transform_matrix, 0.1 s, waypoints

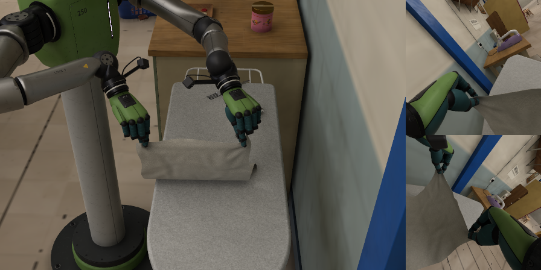R 499 -266 1071, 20 -8 -98, 91 -36 22, 0, tips 14 41 125, 16 52 126, 6 45 63, -10 43 56, -22 42 51. L 724 -137 1080, 37 -24 -90, -74 51 -44, 0, tips 14 -39 125, 17 -51 125, 7 -45 63, -10 -43 56, -22 -42 51. Camera 1206 -1059 1924, -43 65 -62, 84 54 -1
right matrix: 0.363 0.909 0.204 0.499 0.932 -0.355 -0.076 -0.266 0.004 0.217 -0.976 1.071; gripper: 0.000; thumb: 0.014 0.041 0.125; index: 0.016 0.052 0.126; middle: 0.006 0.045 0.063; ring: -0.010 0.043 0.056; little: -0.022 0.042 0.051
left matrix: -0.558 -0.743 0.369 0.724 -0.830 0.506 -0.236 -0.137 -0.011 -0.438 -0.899 1.080; gripper: 0.000; thumb: 0.014 -0.039 0.125; index: 0.017 -0.051 0.125; middle: 0.007 -0.045 0.063; ring: -0.010 -0.043 0.056; little: -0.022 -0.042 0.051

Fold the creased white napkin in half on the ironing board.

right matrix: 0.337 0.925 0.175 0.474 0.942 -0.330 -0.065 -0.231 -0.002 0.187 -0.982 1.120; thumb: 0.017 0.061 0.117; index: 0.020 0.033 0.117; ring: -0.010 0.044 0.056; little: -0.021 0.041 0.051
left matrix: -0.665 -0.706 0.242 0.700 -0.747 0.632 -0.209 -0.101 -0.005 -0.320 -0.947 1.128; thumb: 0.017 -0.060 0.117; index: 0.021 -0.031 0.117; little: -0.021 -0.042 0.051
